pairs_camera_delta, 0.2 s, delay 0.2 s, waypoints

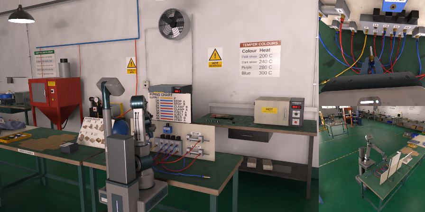R -69 249 2181, 19 78 60, 95 2 -32, 14. Base. Camera 1625, -3 -99 -16

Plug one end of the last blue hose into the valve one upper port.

position x=+23 y=+59 z=+65 rotation rx=-0.2 ry=+8.0 rz=+1.6 grip=-14 | base forward=+0 left=+0 turn_left=+0.0
